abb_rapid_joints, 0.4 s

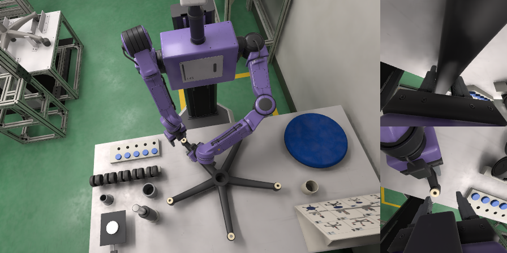R joints 158 -3 14 131 2 -31 -4, 374 -168 136, 0 0 -100, 52 -86 0, 61. L joints 73 5 84 71 -45 -85 -60, 401 -114 27, -45 -32 -83, 59 -81 -1, 36. Torso joints 656. Base. Camera 862 -68 1211, -45 -3 -89, 13 99 -9
T_ROB_R: MoveAbsJ [158.1,-2.7,14.1,131.1,2.3,-31.3,-3.9], vmax, fine, tool0;
T_ROB_R: g_MoveTo 60.6;
T_ROB_L: MoveAbsJ [72.6,5.2,83.9,70.6,-44.6,-85.4,-60.4], vmax, fine, tool0;
T_ROB_L: g_MoveTo 36.1;
Set_torso [656.2];
Set_base [0.0,0.0,0.0];

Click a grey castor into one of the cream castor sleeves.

T_ROB_R: MoveAbsJ [155.3,3.7,-0.8,120.1,5.3,-41.1,-1.2], vmax, fine, tool0;
T_ROB_L: MoveAbsJ [72.5,5.4,84.0,70.9,-44.9,-85.1,-60.7], vmax, fine, tool0;
T_ROB_L: g_MoveTo 0.1;
